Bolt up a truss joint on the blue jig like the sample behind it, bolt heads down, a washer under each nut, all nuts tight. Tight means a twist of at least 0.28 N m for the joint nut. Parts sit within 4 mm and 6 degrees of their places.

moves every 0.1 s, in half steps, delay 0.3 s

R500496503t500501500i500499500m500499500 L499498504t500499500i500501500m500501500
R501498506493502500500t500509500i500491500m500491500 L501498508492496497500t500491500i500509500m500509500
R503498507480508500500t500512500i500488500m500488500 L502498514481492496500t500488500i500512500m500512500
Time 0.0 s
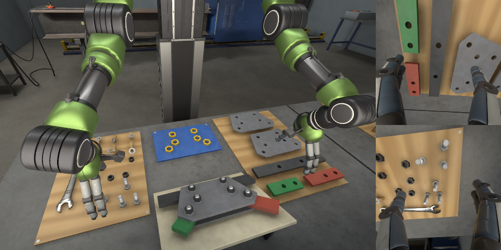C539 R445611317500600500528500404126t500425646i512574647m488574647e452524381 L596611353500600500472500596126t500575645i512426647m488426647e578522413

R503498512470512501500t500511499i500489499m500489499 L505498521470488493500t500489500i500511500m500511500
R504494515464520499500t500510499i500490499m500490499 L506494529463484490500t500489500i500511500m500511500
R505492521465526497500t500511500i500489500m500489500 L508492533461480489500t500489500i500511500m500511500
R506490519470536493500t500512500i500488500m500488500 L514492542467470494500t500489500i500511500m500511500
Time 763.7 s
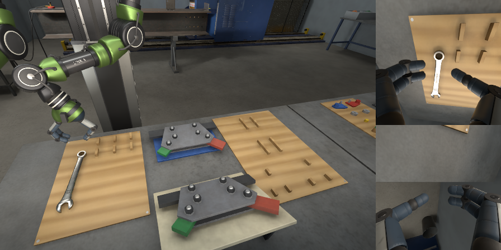C539 R360605308520594472544466417033t500474629i512525631m488525631e358541396 L405617364495600493598506517045t500532630i512470630m488470630e442539429

hold
hold
hold
hold
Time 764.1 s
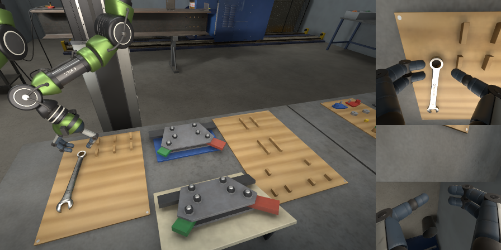C539 R360605308520594472544466417033t500474629i512525631m488525631e358541396 L405625363500600500598500518045t500532630i512470630m488470630e438536423

hold
hold
hold
hold
L503498502
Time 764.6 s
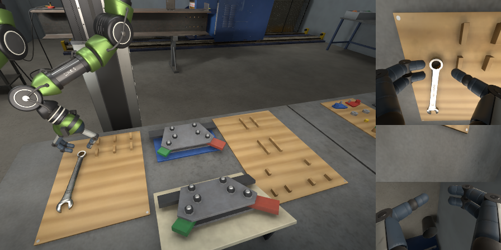C539 R360605308520594472544466417033t500474629i512525631m488525631e358541396 L405625363501600500598499518045t500532630i512470630m488470630e437536423

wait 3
L496518499501498498500
L492534497
L492542497
L496540499
L499532502
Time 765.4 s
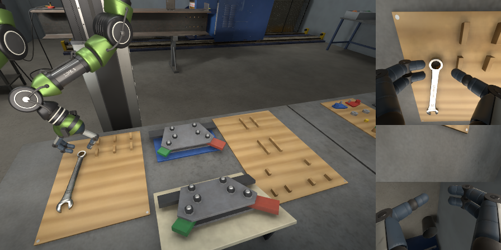C539 R360605308520594472544466417033t500474629i512525631m488525631e358541396 L405627363501600500598499518045t500532630i512470630m488470630e436534421

L500524503
hold
L500506503
hold
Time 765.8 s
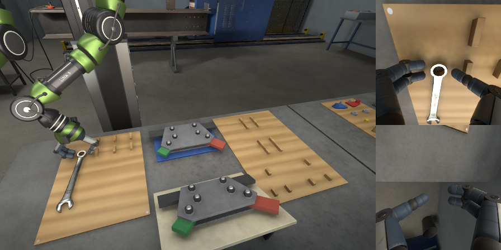C539 R360605308520594472544466417033t500474629i512525631m488525631e358541396 L404633363502600501598498519045t500532630i512470630m488470630e432531416

hold
hold
hold
Lt500492501i500508501m500508501
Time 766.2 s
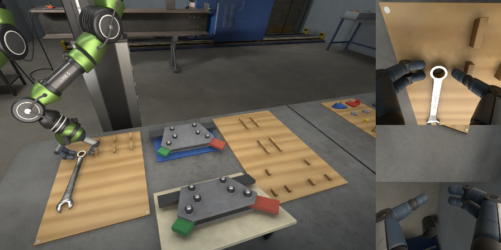C539 R360605308520594472544466417033t500474629i512525631m488525631e358541396 L404633363502600500598498519045t500532629i512470630m488470630e431530415

L502504504t500493498i500504499m500504499
Lt500481491i500513495m500513495
Lt500473481i500521489m500521489
Lt500475481i500522489m500522489
Lt500480488i500519492m500522490
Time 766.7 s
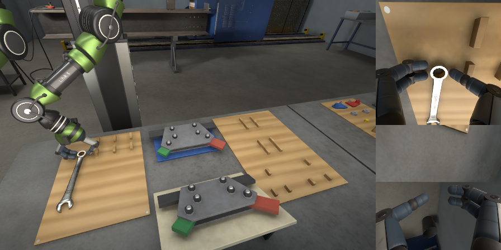C539 R360605308520594472544466417033t500474629i512525631m488525631e358541396 L404634363502600501598498519034t500526628i512475630m488475630e431530415

L502494504t500485494i500516493m500523489
L502490504t500488497i500514495m500521491
L502484504t500489497i500512495m500519491
L502476504t500492497i500509495m500515492
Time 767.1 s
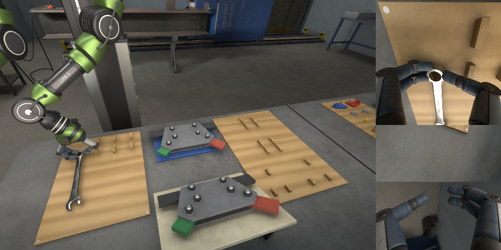C539 R360605308520594472544466417033t500474629i512525631m488525631e358541396 L404634363501600501598499518016t500514621i512483627m488479629e431530415

L499472512t500494498i500506496m500512494
L498472523t500497500i500503498m500509496
L496474536t500499501i500501499m500507497
L495476545t500499500
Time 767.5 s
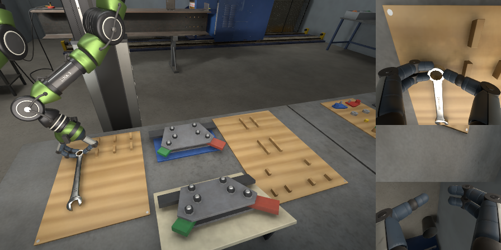C539 R360605308520594472544466417033t500474629i512525631m488525631e358541396 L404632363501600501598499518017t500516625i512484629m488479630e433532417

L492480549i500500499m500507496
L493484551t500495498i500502499m500509496
L499490546500502500500t500495499i500501500m500508497
L508492537500508500500
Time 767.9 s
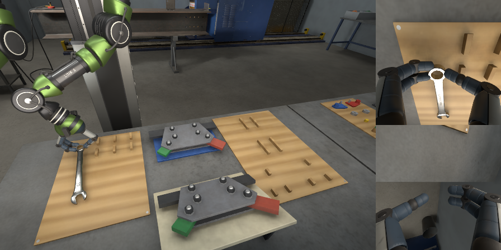C539 R360605308520594472544466417033t500474629i512525631m488525631e358541396 L403627369501600500598499518020t500519627i512484629m488480630e437537425

L522496528500514500500
L539498518500520500500t500497499m500507497
L553500511500528500500t500498500i500499501m500506498
L567500506500536500500t500499500i500498501m500505498
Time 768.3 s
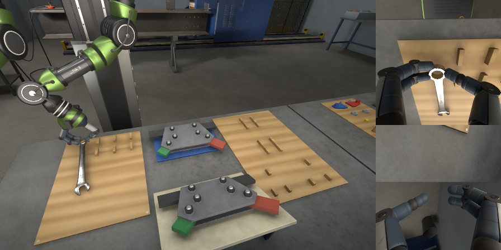C539 R360605308520594472544466417033t500474629i512525631m488525631e358541396 L403626375501600500599499516019t500518628i512484629m488480630e440539430

L576500503500542500500t500499500i500499501m500504498
L583498498498546499500t500500499m500503499
L586498493498546499500t500500499i500499500
L587496489498546499500t500500499m500502499
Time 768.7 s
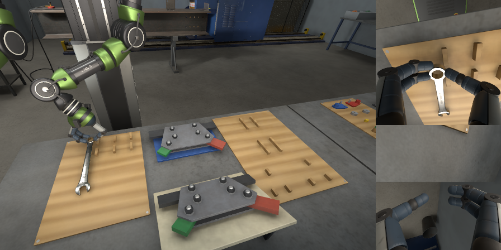C539 R360605308520594472544466417033t500474629i512525631m488525631e358541396 L413626376501600501600499498021t500519629i512483630m488480630e448543438

L586496483498546499500t500499500m500503499
L584496479498548499500t500496498i500501499m500504498
R521500508501500498500 L581496472498548499500t500494497i500503499m500505498
R559502520504500498500 L579498466498548499500t500494497
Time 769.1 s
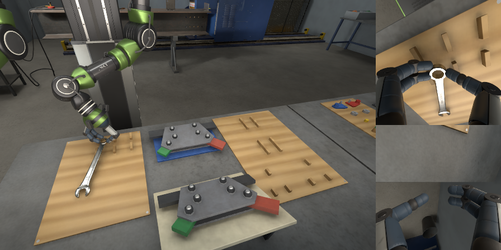C539 R360605308520594472544466417033t500474629i512525631m488525631e358541396 L426626374501600500596499473023t500521629i512482630m488480630e457545446

R592506534505500496500 L576498459498546499500t500495498
R614506543504498495500 L574498455497546500500t500497499
R621506548504498495500 L572498451497546500500t500498500i500500501
R623506549503498492500 L569500449498546499500t500499500i500499501m500504498
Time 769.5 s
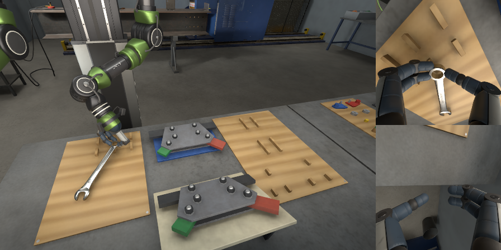C539 R365606310520594473544466416033t500474629i512525631m488525631e358542396 L437626370501600500587499451020t500519628i512484629m488480631e461545451

R623508549505498494500 L564502445498546499500t500499500m500503499
R623512549506498492500 L560506440498548499500t500499500i500498500
R622512546506498492500 L557512435497548500500
R624512547509498491500 L555520431497546500500t500499500m500502499
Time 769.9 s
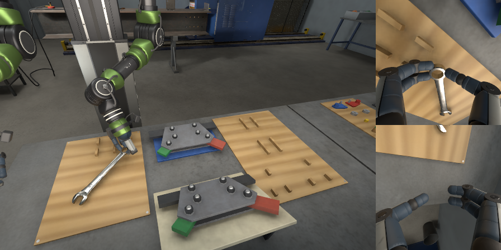C539 R386607318523594475543467416033t500474629i512525631m488525631e363543401 L450626361501600500570499429021t500519629i512483630m488480631e463545452

R624510547510498493500 L544524443497538500500
R625508545513498495500 L528524464t500500499
R622508546513498495500 L513524485498512499500
R621506548513498495500 L504522498m500502500
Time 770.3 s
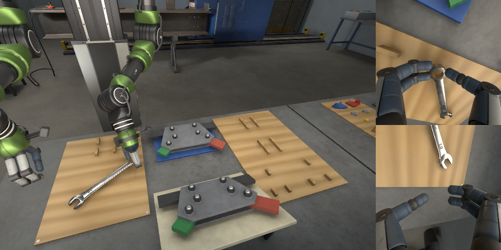C539 R406609325527594479543469415033t500474629i512525631m488525631e366543402 L458629350500600500550500413022t500520630i512482630m488480631e462545447

R615512546516498499500 L500516503498502499500t500497499i500501500m500503499
R607524540520500502500 L500510503t500500501i500499501m500500501
R588540529526500509500
R560554516531500515500 L500504503
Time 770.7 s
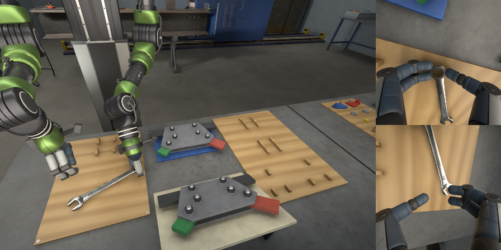C539 R423611331528595485543474414033t500474629i512525631m488525631e371541399 L460632348501600499545499411022t500520629i512482630m488481631e462545444

R531552508530500517500 Lm500501499
hold
R502514504
Lt500500501
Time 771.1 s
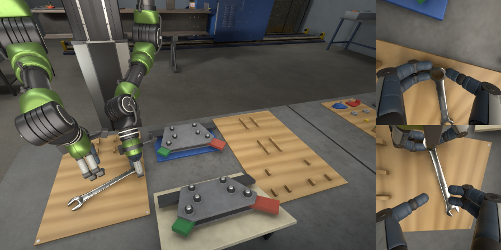C539 R436618336523597499544489411033t500474629i512525631m488525631e382536390 L460633348501600499545498411023t500521629i512481631m488480631e462545444

R498500506502500501500
Lm500502499
hold
R500498500 Lm500503499
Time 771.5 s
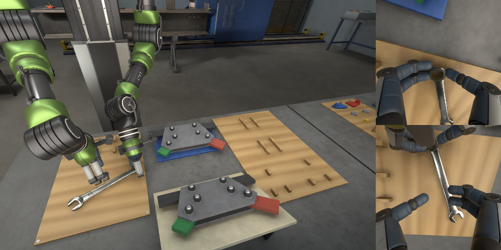C539 R437621336519598505544496410033t500474629i512525631m488525631e388530382 L460633348501600498545498411023t500520630i512481631m488480631e462545444

hold
Lt500508501i500492500m500495500
Lt500514500i500488500m500489499
Lt500516500m500487499
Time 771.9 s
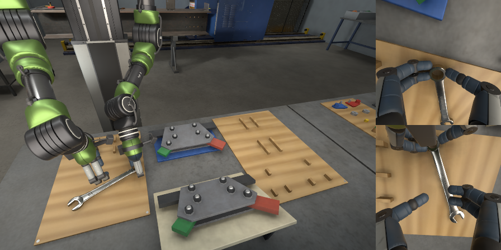C539 R437621336519598506544497410033t500474629i512525631m488525631e388530382 L460633348501600498545498411023t500520630i512481631m488480631e462545444

Lt500513500m500493500
Lt500508500
hold
R498498503494500495500 L499484502t500501500m500501500
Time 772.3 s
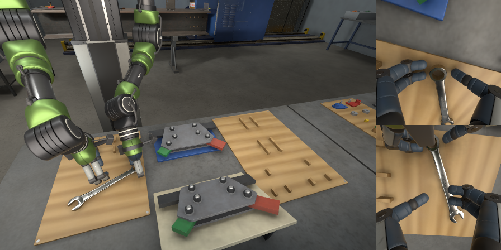C539 R437621336519598506544497410033t500474629i512525631m488525631e388530381 L460633348501600498545498411046t500533629i512471630m488470630e462545444

R498494503484500488500 L500448500t500500501i500498501m500501501
R495478506476500482500 L500412500t500496500i500499500
R495450506476500482500 L500388500t500495500
R482430502476498485500 L508382503500496500500
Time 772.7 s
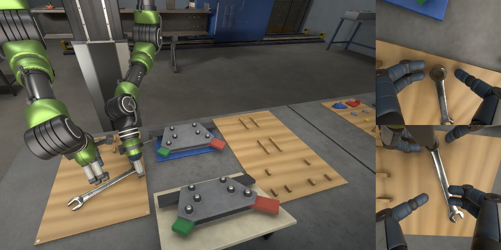C539 R437621336521598503544493411033t500474629i512525631m488525631e386532384 L460631348501600499545498411051t500537629i512469631m488469630e462545445

R458428490473494490500 L526386504500486500500t500497500
R429444476471488496500 L550404506502474501500
R404468463473484503500 L570428509502462501500t500499500
R386486453475480507500 L569454510502462501500
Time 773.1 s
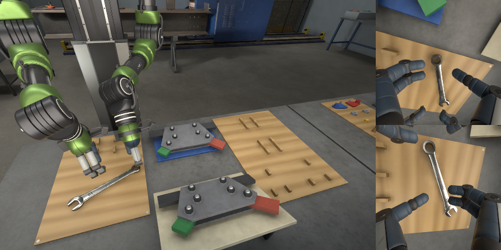C539 R435612335529595490544477413033t500474629i512525631m488525631e377539395 L461614348501600498547498412046t500532629i512469631m488470631e463545450

R378496447481480509500 L549476508503472500500
R372498445484478508500
R372498445487478505500
R388500454488480503500
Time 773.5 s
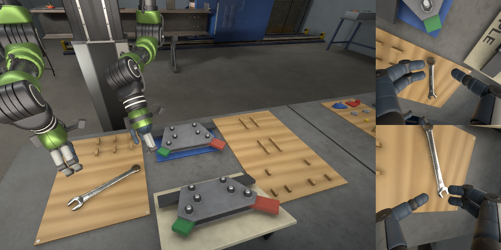C539 R419608328529593480552467422033t500474629i512525631m488525631e370542401 L472605349500600499563499422045t500532630i512469631m488470631e463545450

R425500471 L500498503
hold
hold
hold
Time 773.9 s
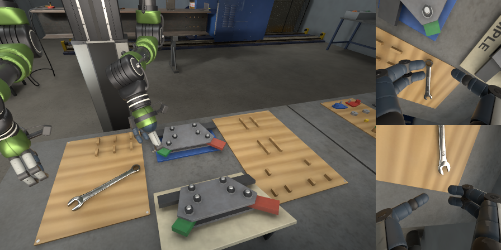C539 R402608321530593477561463430033t500474629i512525631m488525631e366543402 L473604349500600500565500424045t500532630i512469631m488470631e463545450

R499498502
hold
hold
hold
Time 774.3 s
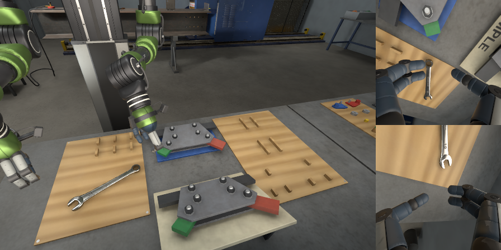C539 R400608319530592476562462431033t500474629i512525631m488525631e365543402 L473604350501600500565500424045t500532630i512469631m488470631e463545450

R498498503 L497500500
hold
hold
L499498502
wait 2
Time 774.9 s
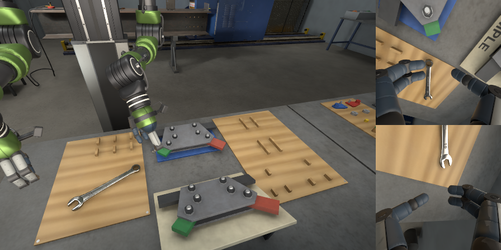C539 R399608320530592476562462431033t500474629i512525631m488525631e365543402 L472604349501600500565500424045t500532630i512469631m488470631e463545450

B500503500
B500513500
B500527500
B500540499
B500549499
B500555499
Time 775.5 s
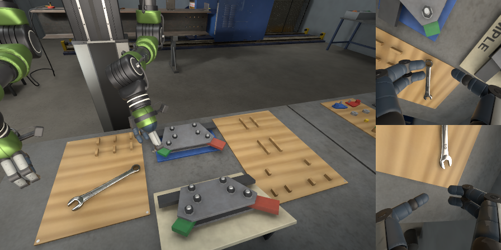C539 R400608320530592476562462431033t500474629i512525631m488525631e367543403 L474604350501600500565499424045t500532630i512469631m488470631e465545450

B500555500
B500549500
B500538499
B500526499
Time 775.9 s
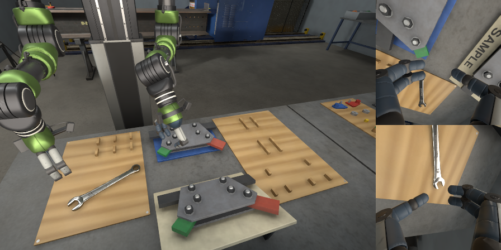C539 R421608326530593476562463431033t500474629i512525631m488525631e386543409 L494604356501600500565500424045t500532630i512469631m488470631e485545456

B500511500
hold
hold
hold
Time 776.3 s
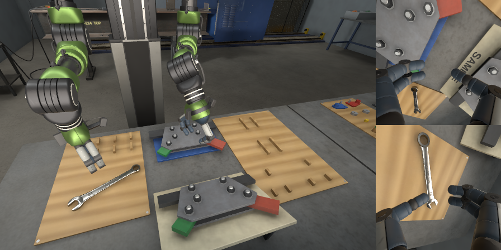C539 R438608332529593476562463431033t500474629i512525631m488525631e404543414 L512604361500600500564500423045t500532630i512469631m488470631e502545461

hold
hold
hold
hold
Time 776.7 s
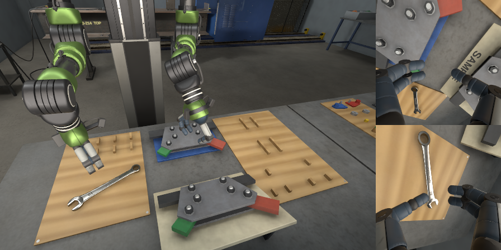C539 R436608331530592476561462431033t500474629i512525631m488525631e403543414 L509604360501600500564499423045t500532630i512469631m488470631e502545461

hold
hold
hold
hold
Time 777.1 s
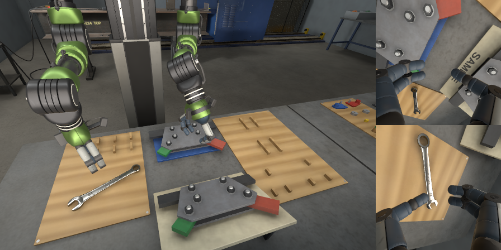C539 R438608331530593476562463431033t500474629i512525631m488525631e403543414 L511604361500600500564500424045t500532630i512469631m488470631e502545461

hold
R502508501506500502500 L462506498
R503516500511500505500 L423512491
R503524500515500506500 L389516487
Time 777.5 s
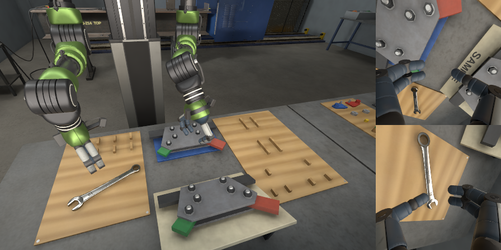C539 R437608331530592476562462431033t500474629i512525631m488525631e403543414 L510604361501600500564499424045t500532630i512469631m488470631e502545461

R503526500517500507500 L377518483
R503526500518500506500 L374522483
R502526501518500506500 L377526483497500500500
R502526501517500507500 L384532483
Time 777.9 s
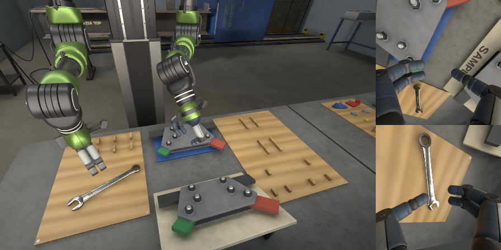C539 R438610331528594480562467429033t500474629i512525631m488525631e405542411 L502606359501600500564499424045t500532630i512469631m488470631e501545459

R503526502517500507500 L397536482
R503526502517500507500 L411540480
R504526501518500506500 L424544480
R502528501518500506500 L434546479
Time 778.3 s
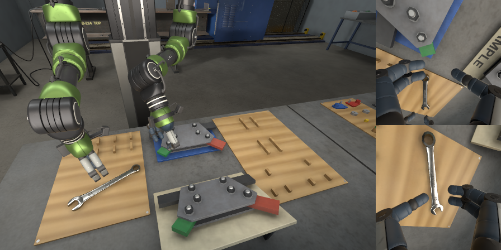C539 R438615331525596490563476426033t500474629i512525631m488525631e407540404 L482610356501600499565499424045t500532630i512469631m488470631e497544452

R502528501518500506500 L438548480
R502528501518500506500 L439550478
R503524502517500507500 L444546479
R503516502 L458534487
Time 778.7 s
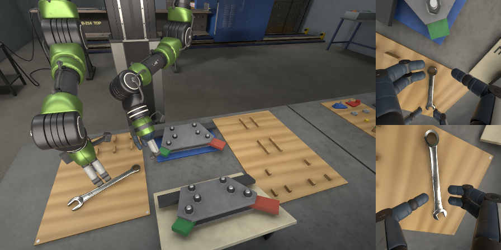C539 R438620331521598501564487424033t500474629i512525631m488525631e411535394 L468618352501600499565498424045t500532630i512469631m488470631e490541442

R500508503
hold
hold
R502496504500500500500
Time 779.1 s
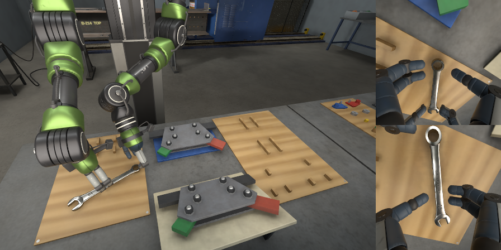C539 R438624331518598508564495424033t500474629i512525631m488525631e414530386 L460624349501600499565499424045t500532630i512469631m488470631e486539435

hold
R500498503
hold
L502498501
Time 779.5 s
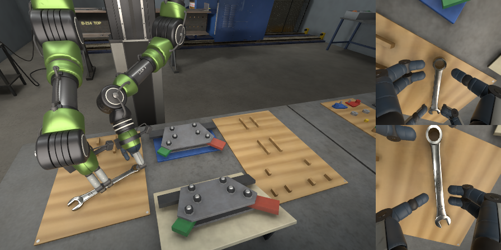C539 R438624331517598509564496424033t500474629i512525631m488525631e414529385 L459625349501600499564498424045t500532630i512469631m488470631e485538434

L503498502
L503498502
hold
hold
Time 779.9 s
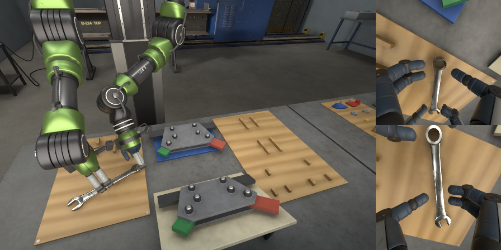C539 R438624331517598509564496424033t500474629i512525631m488525631e414529385 L459625349501600499564499424045t500532630i512469631m488470631e485538434

R503508500 L500516497
R501516498 L499534494
R501522498 L499544494
R500522500 L500542497501502498500
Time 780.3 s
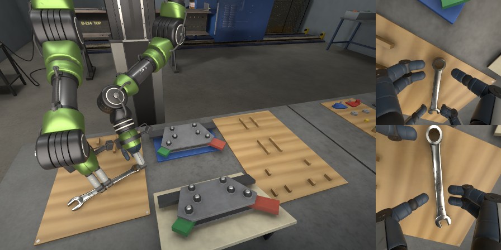C539 R438624331517598509564496424033t500474629i512525631m488525631e414529385 L459625349501600499564499424045t500532630i512469631m488470631e485538434

R500516500500500500500 L502534501
R500510503 L502524504
hold
R501502506 L501508506i500501500
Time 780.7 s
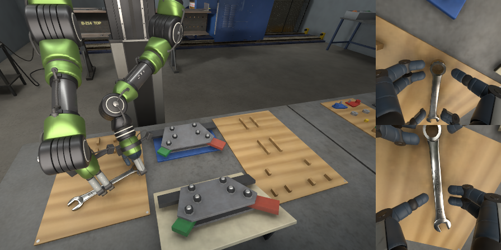C539 R438628331517598510564496424033t500474629i512525631m488525631e415526381 L459632347501600499564499423045t500532630i512469631m488470631e483536430

hold
L501508506502500501500
hold
Lm500499501
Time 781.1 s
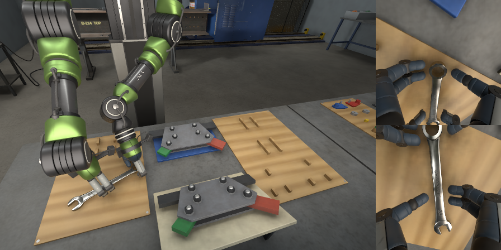C539 R439629331517598510564496424033t500474629i512525631m488525631e416524379 L459633347501600499564498423045t500532629i512469630m488470630e482535428

Lt500497501i500504501m500504501
Lt500489501i500511501m500511501
Lt500488495i500508497m500509497
Lt500476486i500517492m500517492
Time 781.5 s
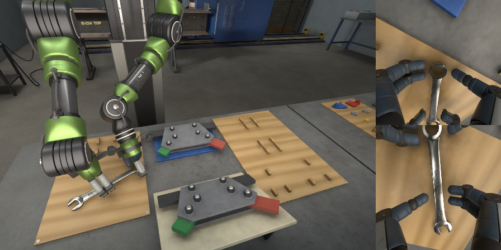C539 R439629331517598510564496424033t500474629i512525631m488525631e416524378 L459633347501600499564499423044t500531629i512470630m488470630e482535428

Lt500472478i500523487m500523487
Lt500478485i500521491m500519491
L502498504t500481489i500522490m500520491
L502494504t500483492
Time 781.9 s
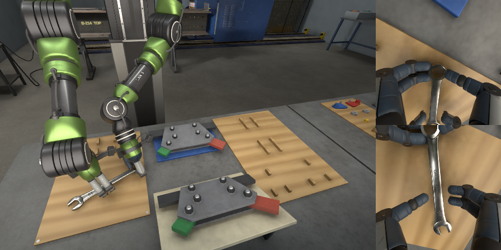C539 R438629330517598510564496424033t500474629i512525631m488525631e416524379 L459634348501600500564499423019t500516622i512479627m488481627e482535428

L500490503t500484492i500521489m500519490
L500484503t500485492i500520490m500517491
L500476500t500486493i500517491m500515492
L499470502t500487494i500516492m500514493
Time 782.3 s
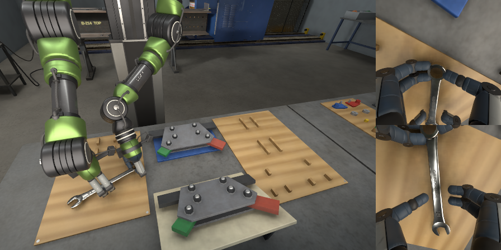C539 R439629331517598510564496424033t500474629i512525631m488525631e416524379 L459634348501600500564499423019t500516624i512479629m488482629e482535428

L499466502t500488495i500515493m500512494
L499466502t500489495i500514493m500511494
L499468502t500489495i500513494m500510495
L497466500t500490496i500511494m500508496
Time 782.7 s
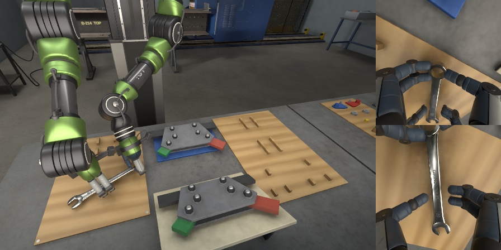C539 R439629331517598510564496424033t500474629i512525631m488525631e416524379 L458631348501600500564499423019t500517625i512480629m488482629e483536430

L497466498t500491497i500511495m500507497
L497474498t500492497i500510495
Lt500493497m500506497
Lt500494497i500508496m500505497
